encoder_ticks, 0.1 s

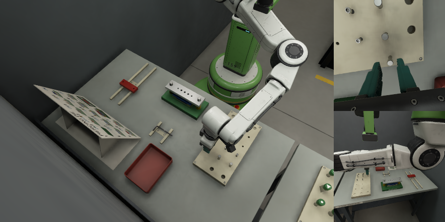R joints -74 77 103 82 -78 -76 79, 768 248 83, 0 0 -100, 100 1 0, 31. Torso joints 531. Base. Camera 1148 389 993, -39 -37 -85, -61 79 -6
1204,2921,3223,2982,1157,1188,2942,31,531,0,0,2048

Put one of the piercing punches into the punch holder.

1206,2917,3225,2977,1160,1191,2944,31,531,0,0,2048
